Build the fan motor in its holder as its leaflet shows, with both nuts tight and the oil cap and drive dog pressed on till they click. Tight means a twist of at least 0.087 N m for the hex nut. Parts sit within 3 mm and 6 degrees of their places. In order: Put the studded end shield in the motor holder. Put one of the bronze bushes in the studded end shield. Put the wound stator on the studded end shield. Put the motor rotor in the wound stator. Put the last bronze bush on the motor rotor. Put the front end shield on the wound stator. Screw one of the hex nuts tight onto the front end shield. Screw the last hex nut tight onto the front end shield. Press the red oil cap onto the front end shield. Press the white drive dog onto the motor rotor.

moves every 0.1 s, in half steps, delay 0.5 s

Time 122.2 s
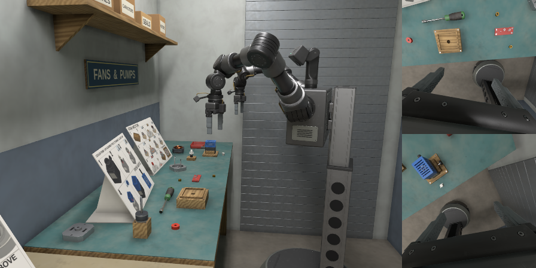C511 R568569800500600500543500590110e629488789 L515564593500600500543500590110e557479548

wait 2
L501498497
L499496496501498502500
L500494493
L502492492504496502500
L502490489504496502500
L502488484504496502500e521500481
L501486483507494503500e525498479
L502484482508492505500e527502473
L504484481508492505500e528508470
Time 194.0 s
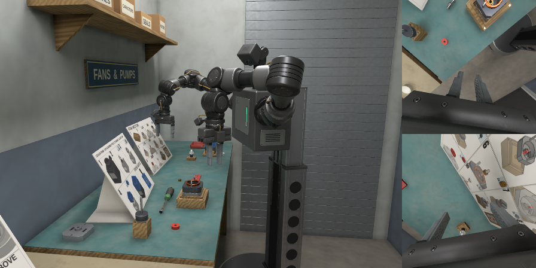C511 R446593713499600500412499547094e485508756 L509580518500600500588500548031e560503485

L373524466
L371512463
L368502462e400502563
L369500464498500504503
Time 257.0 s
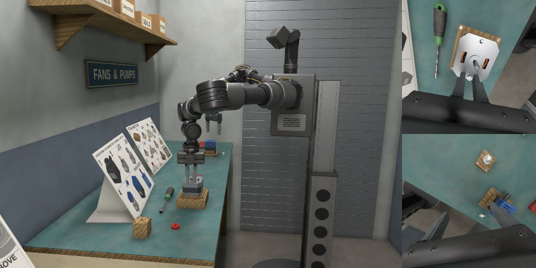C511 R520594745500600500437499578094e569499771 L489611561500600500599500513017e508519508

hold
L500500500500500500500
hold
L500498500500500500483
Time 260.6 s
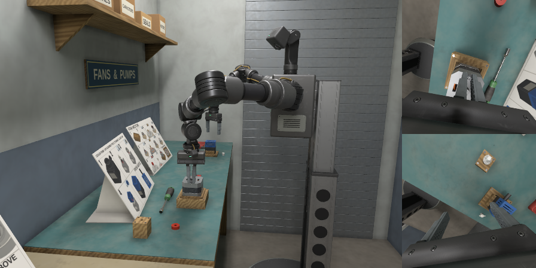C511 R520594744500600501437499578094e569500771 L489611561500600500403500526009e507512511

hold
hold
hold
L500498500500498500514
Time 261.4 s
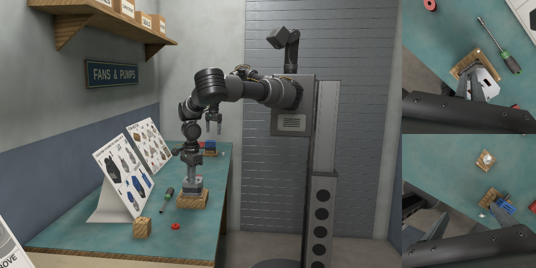C511 R520594745500600500437499578094e569499771 L489611561500600500450500587009e507511511

L500500500500414500500
L500500500500394500500
L500500500500388500500e502504496
L502500499500388500500e502502496
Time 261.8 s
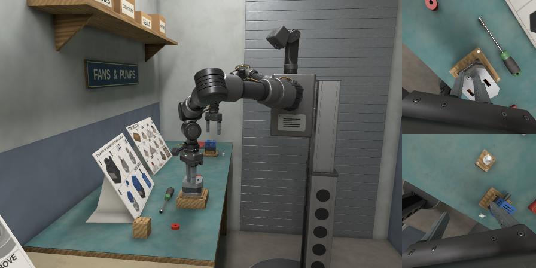C511 R520594745500600500437499578094e569499771 L489611561500600500445500584017e507511511

L501498502500392500500e501504497
L500500500500390500500e501506497
L500502500500388500500e501508497
L502502499500390500500e502508496
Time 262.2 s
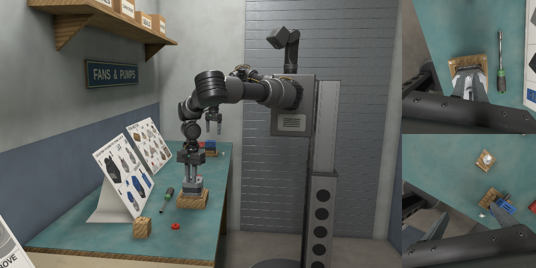C511 R520594745500600500437499578094e569499771 L489611561500600500404500529017e507513511

L500498500500390500500
L500498500500390500500
L500500500500388500500
L502502499500388500500e500506500
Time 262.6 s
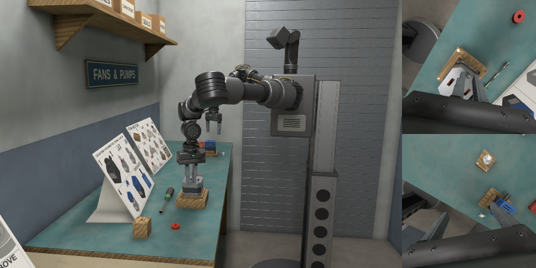C511 R520594745500600500437499578094e569499771 L489611561500600500412500452017e508514510

L502500499500388500500e500502500
L501500502500390500500e500504500
L500500500500390500500e500506500
L500498500500388500500
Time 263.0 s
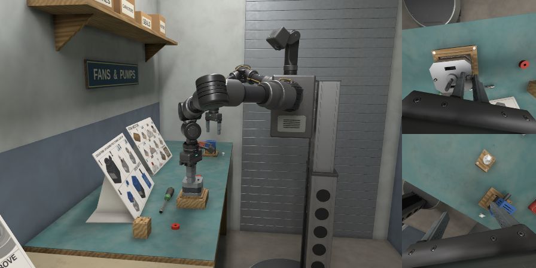C511 R520593745500600500437499578094e570500771 L489611561500600500472500404017e508516509

L500500500500390500500
L500502500500390500500
L500500500500390500500
L500500500500390500500e500500500
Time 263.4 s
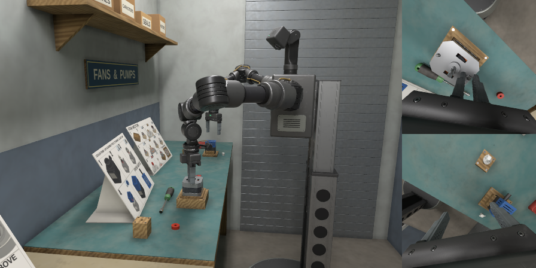C511 R520594745500600500437499578094e569499771 L489611561500600500550500414017e508517509

L500500500500390500500
L501498502500390500500
L502500499500390500500e499490503
L500500500502390499500e499486503
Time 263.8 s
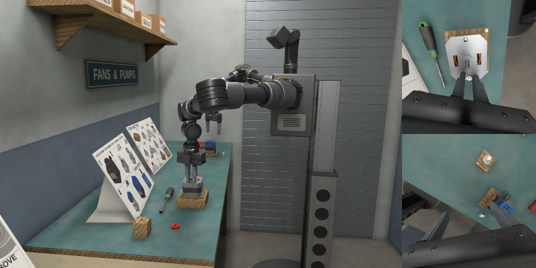C511 R520594745500600500437499578094e569499771 L489611561500600500599500486017e509519508

L500498500502396499500e498494501
Re500498500 L500500500500432500500
L500502500500474500500
hold
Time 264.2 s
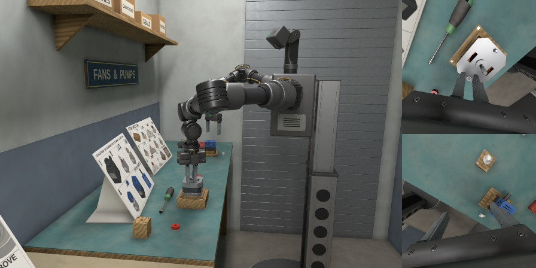C511 R520594745500600500437499578094e569499771 L489611561500600500585500552017e508518509

hold
hold
hold
L500500500500502500483
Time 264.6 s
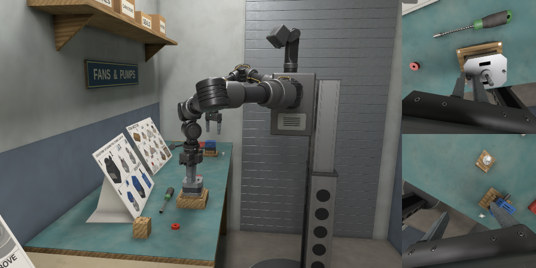C511 R520594745500600500437499578094e569500771 L489611561500600500550500587017e509519508

L500500500500504500500e498490504
L500500500500508500500e498490504
L500498500500516500500e500496500
L500500500500550500500
L500500500500586500500
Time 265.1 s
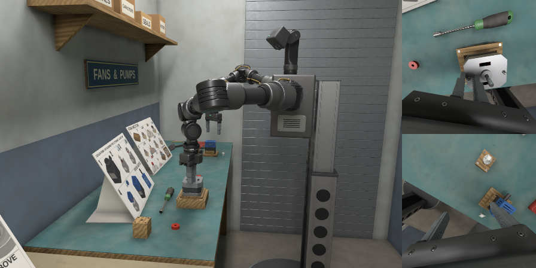C511 R520594745500600500437499578094e569499771 L489611561500600500550500586017e509519508

L500500500500606500500e498492504
L500500500500610500500e498488501
L500500500500612500500e498490504
L500500500500610500500e500494500
